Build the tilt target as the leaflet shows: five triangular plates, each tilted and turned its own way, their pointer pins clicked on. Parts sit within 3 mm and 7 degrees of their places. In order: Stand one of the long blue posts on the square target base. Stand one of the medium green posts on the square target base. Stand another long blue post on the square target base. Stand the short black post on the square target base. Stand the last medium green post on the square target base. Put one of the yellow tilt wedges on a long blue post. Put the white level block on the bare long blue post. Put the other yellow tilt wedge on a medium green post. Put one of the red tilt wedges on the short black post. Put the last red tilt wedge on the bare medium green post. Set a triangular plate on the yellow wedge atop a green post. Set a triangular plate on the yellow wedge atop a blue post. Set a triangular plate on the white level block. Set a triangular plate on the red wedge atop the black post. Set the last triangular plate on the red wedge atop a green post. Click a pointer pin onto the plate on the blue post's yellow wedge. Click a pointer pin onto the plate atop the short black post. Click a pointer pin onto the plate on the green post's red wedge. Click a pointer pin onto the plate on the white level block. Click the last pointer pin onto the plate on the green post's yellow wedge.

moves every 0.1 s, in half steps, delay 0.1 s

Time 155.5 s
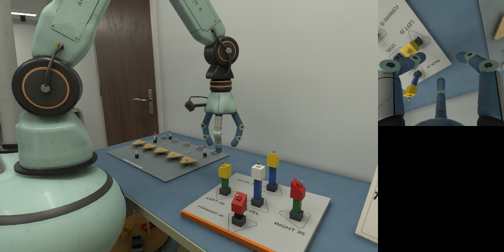C513 R522555423499600500524500597062t500461647i534519647m466519646e470425404

R435524585500476500500
R435522585501476499500
R437522584503476500500
R437522584501474501500
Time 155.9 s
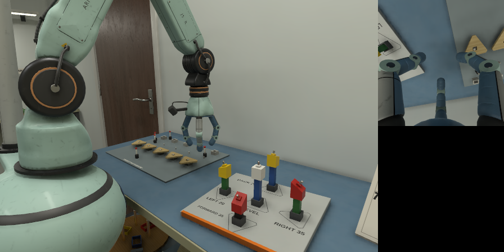C513 R508560442500600499506501600062t500461647i534519647m466519646e467426414

R435522585501476501500
R435522588501476501500
R440524587501478501500
R444526579503482500500
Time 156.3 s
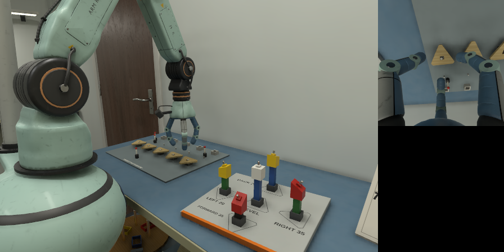C513 R494565460500600499487501599062t500461647i534519647m466519646e463429425

R454528564503488500500
R470534541
R487532518
R499518507
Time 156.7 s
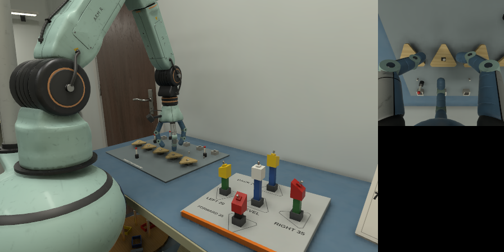C513 R484571474500600499478501598062t500461647i534519647m466519646e461434435

hold
R500498500500500500500
hold
R500500500
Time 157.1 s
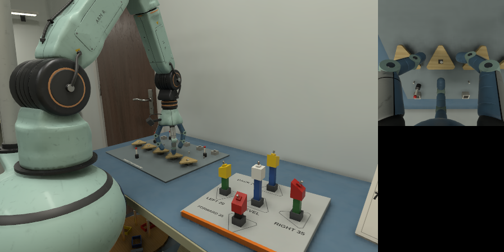C513 R484573475500600500478500598062t500461647i534519647m466519646e462436437

R501504501
R506514503
R509524506
R506532503
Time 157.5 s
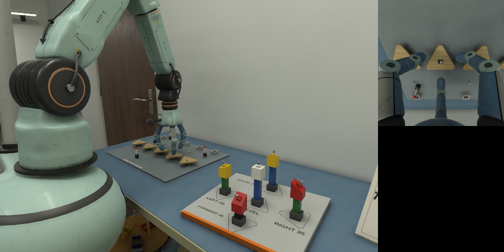C513 R484574475500600500478500598062t500461647i534519647m466519646e462436437

R501528501
R500514500
R500504500
hold
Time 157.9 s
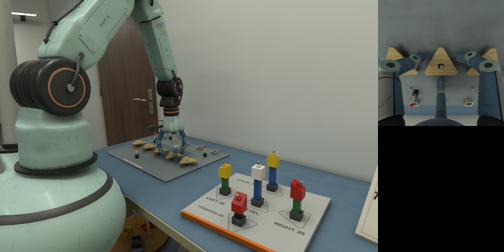C513 R485580476500600500478500598062t500461647i534519647m466519646e464440441

R500500500
Rt500513500i489494500m511494500
hold
hold
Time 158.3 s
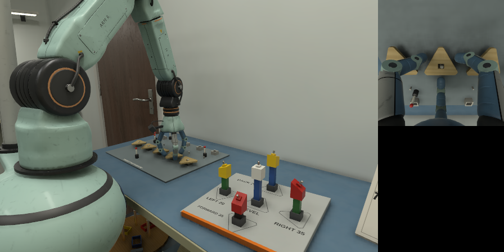C513 R485580476500600500478500598051t500467647i529517647m471517647e465440441

hold
Rt500503500i496498499m504497500
Rt500504499i494496498m506496499
Rt500505499i492495497m508495499
Rt500506498i491494496m509494497
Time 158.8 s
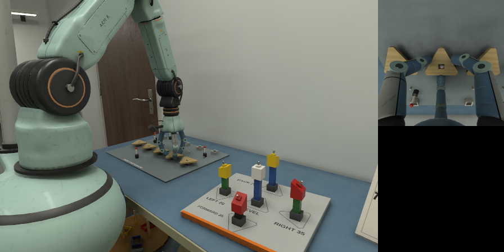C513 R485580476500600500478500598040t500472647i525514647m475514647e464440441

Rt500507497i490494495m510494496
Rt500508496i489494495m511493494
hold
hold
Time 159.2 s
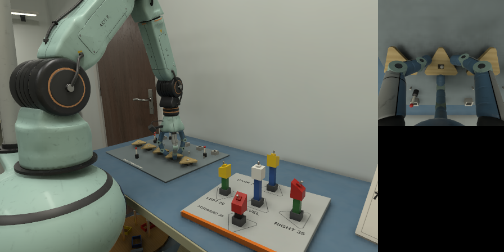C513 R485580476500600500478500598039t500472646i524513646m476513647e464440441

hold
R500486500
R500472497
R504462490
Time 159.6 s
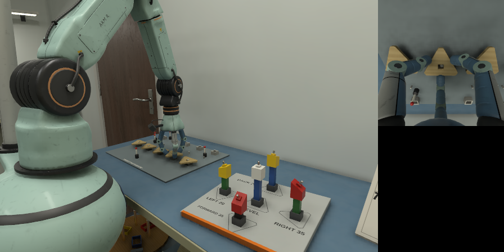C513 R485578476500600500478500598039t500472646i524513646m476513646e464439440

R511460477499498499500
R524462453496498496500
R535468428493496493500
R539472415491496489500
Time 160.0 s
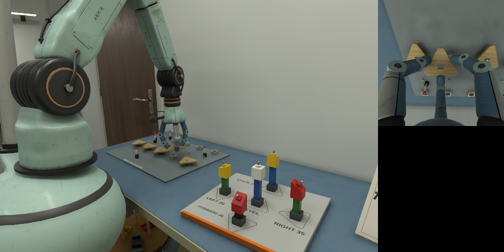C513 R488569468502600498477502597039t500472646i524513646m476513646e462433433

R542474412490496487500
R548476409489496489500
R552478408489496489500
R550476406487494487500
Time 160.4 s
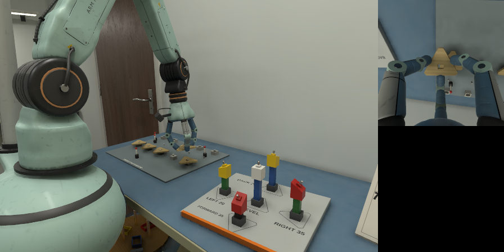C513 R498564449510599492474510596039t500472646i524513646m476513646e462427422

R548474409487494487500
R546474411487496487500
R546474411487496487500
R545474409487496487500
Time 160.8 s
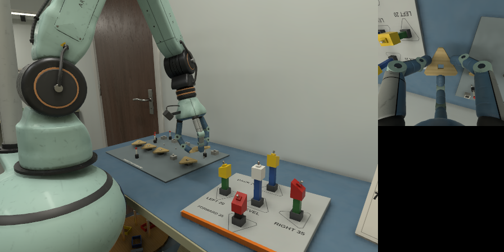C513 R508559429519597485472520594039t500472646i524513646m476513646e461423412

R545474409487496487500
R543480416490496490500
R538488428491498492500
R528504449
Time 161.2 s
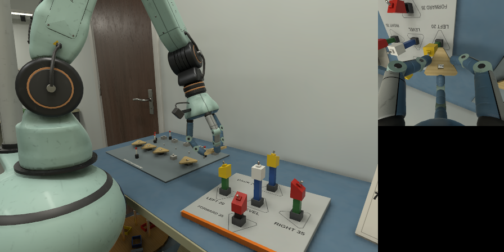C513 R518554410526594479471529591039t500472646i524513646m476513646e460421404

R518516473497500497500
R508514489
hold
hold
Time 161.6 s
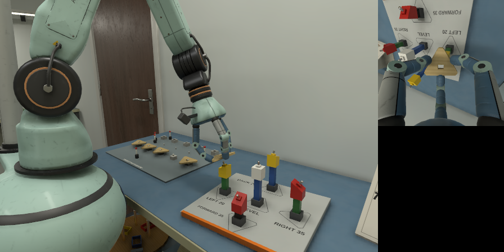C513 R521556404528593477471531591039t500472646i524513646m476513646e463422403

R504506501
R508512503
R510516501
R507514499
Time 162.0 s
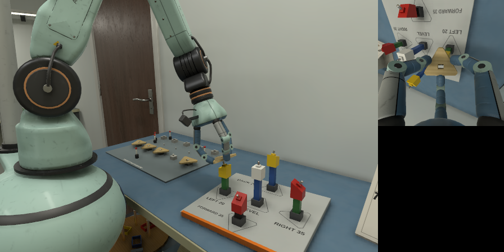C513 R522558405528593477471531591039t500472646i524513646m476513646e465423404

R503512497
R501508499
R500504500
R500502500
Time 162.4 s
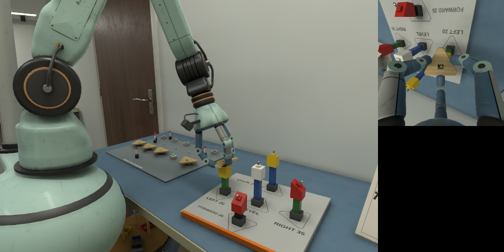C513 R523560404528593477471531591039t500472646i524513646m476513646e468424404

hold
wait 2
R499500499
R500502497
R501504499
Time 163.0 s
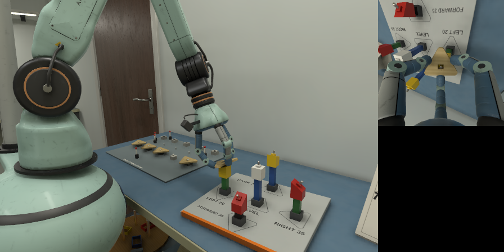C513 R523560404528593477471531591039t500472646i524513646m476513646e468424404

R501504499
R501504499
R501504499
hold
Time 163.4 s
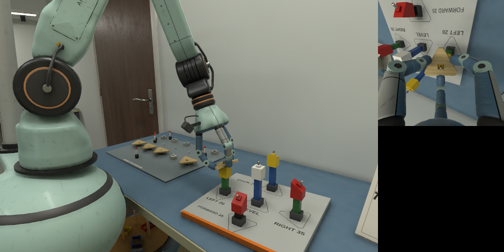C513 R523561404528593477471531591039t500472646i524513646m476513646e469425405

R500502500
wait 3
Rt500501500i499500500m501500500
Rt500499500i499500500m501500500
Rt500498500i502501500m498501500
